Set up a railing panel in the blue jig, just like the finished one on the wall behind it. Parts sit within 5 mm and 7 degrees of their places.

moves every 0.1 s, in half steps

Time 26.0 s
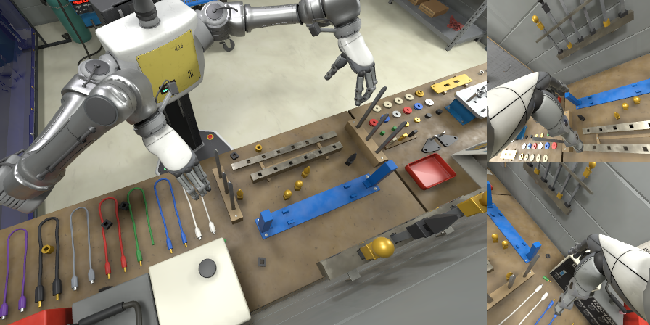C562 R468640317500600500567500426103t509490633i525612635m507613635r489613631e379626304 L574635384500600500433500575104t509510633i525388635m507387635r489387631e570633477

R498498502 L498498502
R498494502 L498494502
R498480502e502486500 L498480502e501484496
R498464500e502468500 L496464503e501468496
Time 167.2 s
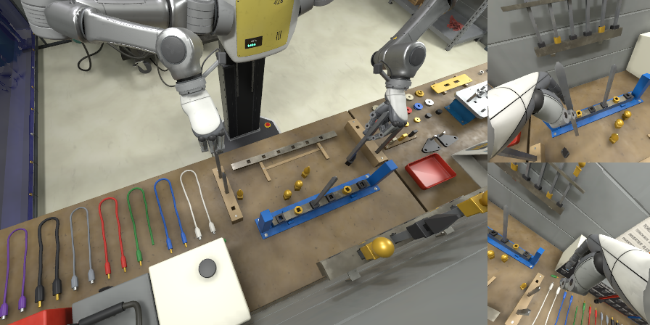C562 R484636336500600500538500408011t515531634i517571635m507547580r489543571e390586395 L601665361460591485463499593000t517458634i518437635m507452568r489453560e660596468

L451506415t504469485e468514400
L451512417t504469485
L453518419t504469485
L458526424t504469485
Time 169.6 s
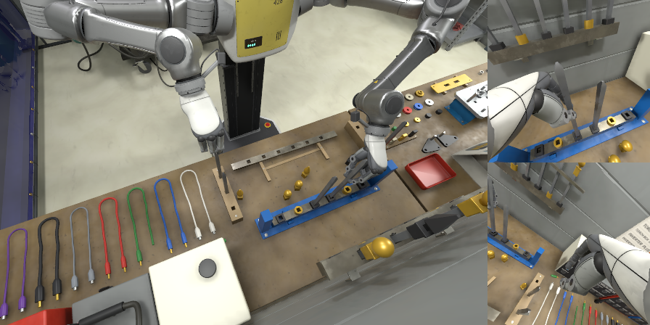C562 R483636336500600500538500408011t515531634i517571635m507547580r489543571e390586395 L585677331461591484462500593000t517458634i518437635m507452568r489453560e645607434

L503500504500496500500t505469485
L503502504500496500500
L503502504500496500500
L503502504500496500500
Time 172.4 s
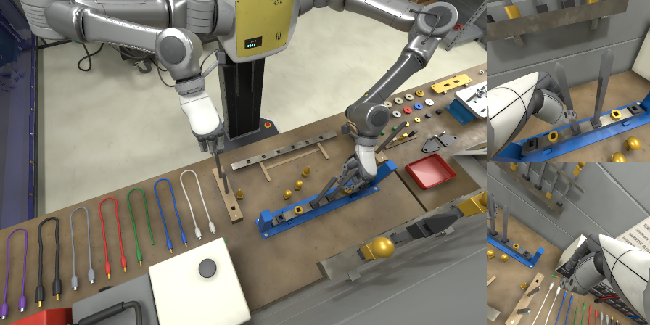C562 R483636336500600500538500408011t515531634i517571635m507547580r489543571e390586395 L585691332461591483459500591000t517458634i518437635m507452568r489453560e645619432

L501500504
hold
L500496502
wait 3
Lt506471486i505529486
L501500504t503485495i502515495
Lt500501500i501500500
Li500499500
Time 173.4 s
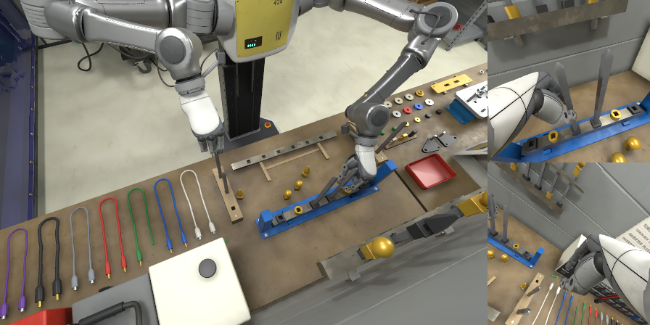C562 R483636336500600500538500408011t515531634i517571635m507547580r489543571e390586395 L585691332462591483459500591000t517459634i518436635m507452568r489453560e645619432

hold
Lt500500499i500500499
Lt500501500i500499500
Lt499506500i500495500m500500501r500501501
Lt499509500i499493500m500502504r500502505
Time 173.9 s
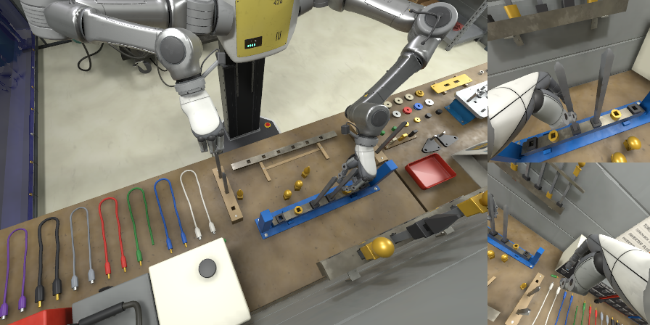C562 R483636336500600500538500408011t515531634i517571635m507547580r489543571e390586395 L585692332462591483459500591004t516462634i518433635m507452568r489453560e645619432

Lt499507500i499495500m500501508r500503507
Li499499500r500503507
Lm500500506r500501506
Li500502500m499500505
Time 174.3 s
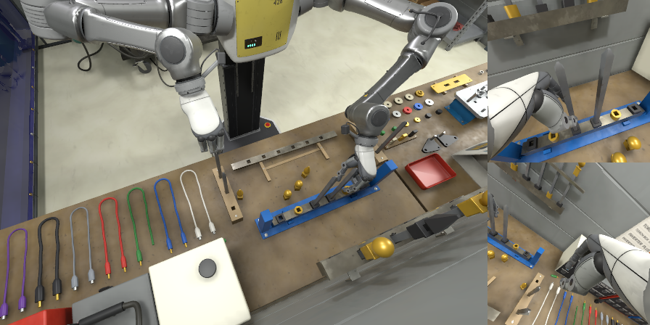C562 R483636336500600500538500408011t515531634i517571635m507547580r489543571e390586395 L585692332462591483459500591012t515469634i517429635m507453576r489457569e645619432

L512494508m499500502
L529488515m500500502r500500501
L549478526
L567468535t500501500i500499500
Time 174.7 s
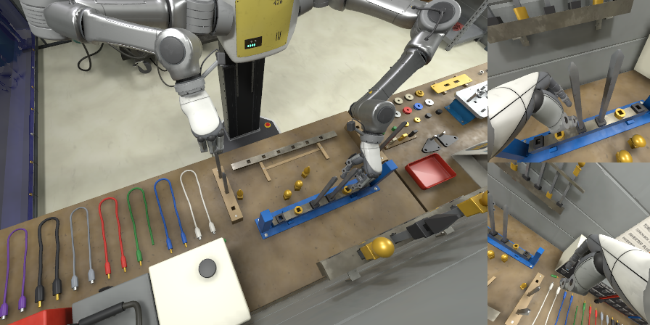C562 R483636335500600500538500408011t515531634i517571635m507547580r489543571e390586395 L589690334462591483459500591012t515469634i517429635m507453579r489456571e649617437

L576458540t499503500i499497500e534456557
L577450544e531442562
L575442546
L571436547i500499500
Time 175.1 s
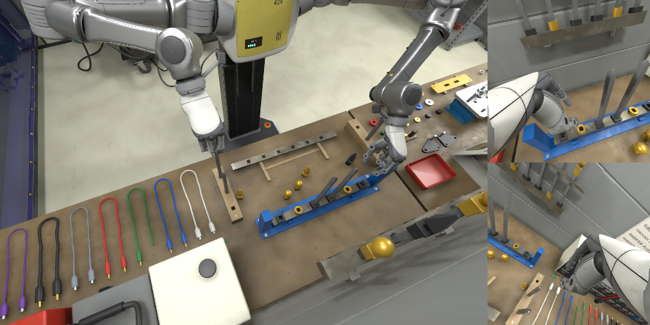C562 R483636336500600500538500408011t515531634i517571635m507547580r489543571e390586395 L607679343462591482459500591016t515472634i516427635m507453580r489457571e656606451

L567434547
L565434550
L568438551500502500500e507440566
L572444552
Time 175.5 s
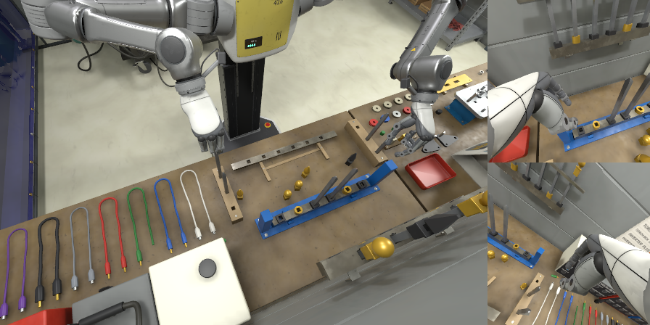C562 R483636336500600500538500408011t515531634i517571635m507547580r489543571e390586395 L622665353461590482459500591017t515472634i516427635m507453580r489457571e660594467

L576454554502502500500
L582470553502504500500
L586488552
L586506554502504500500
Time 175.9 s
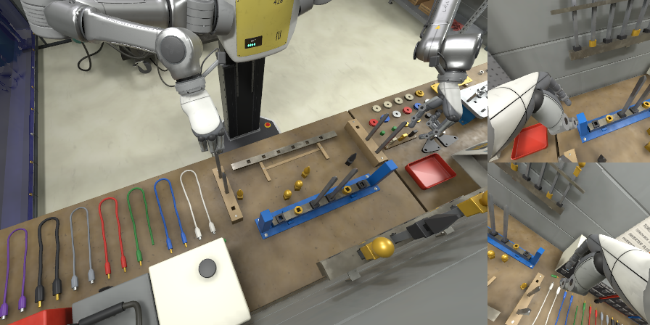C562 R483636336500600500538500408011t515531634i517571635m507547580r489543571e390586395 L640659364461590483461500592017t515472634i516426635m507453580r489457571e661588482

L578526553502504500500e503500538
L566542552500504498500e504510526
L545560551500504498500e507520519
L527576548e508524513
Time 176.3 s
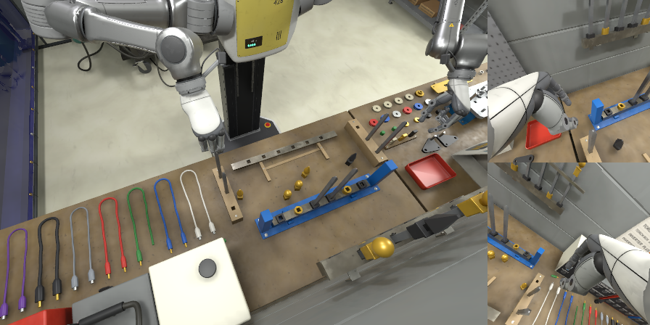C562 R484636336500600500538500408011t515531634i517571635m507547580r489543571e390586395 L654666374460590484463500593017t515472634i516426635m507453580r489457571e662590490

L507582541502502500500
L492580534
L480572528
L477560522
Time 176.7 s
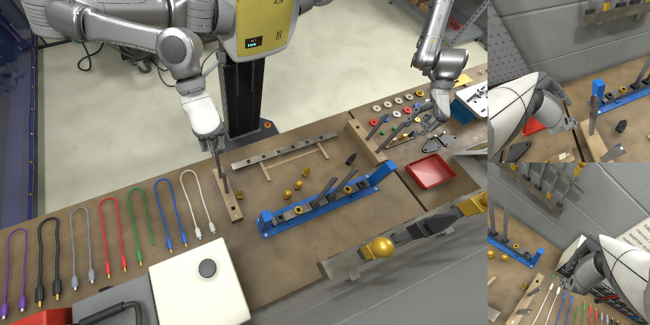C562 R484636336500600500538500408011t515531634i517571635m507547580r489543571e390586395 L654685383461591486465499594017t515472634i516426635m507453580r489457571e664597492

L481542518498500500500
L484528513
L489516508
L494508503
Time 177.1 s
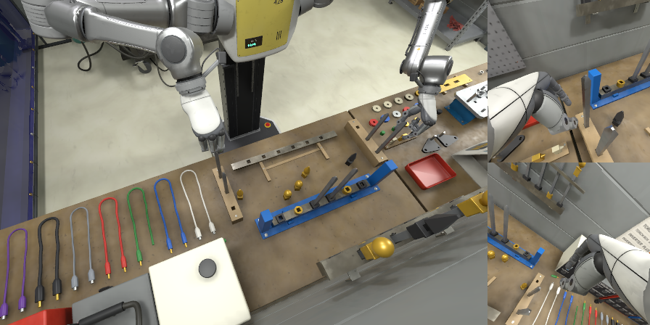C562 R484636336500600500538500408011t515531634i517571635m507547580r489543571e390586395 L651692385461591485465500594017t515472634i516426635m507453580r489457571e666605495

hold
hold
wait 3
L496498501
hold
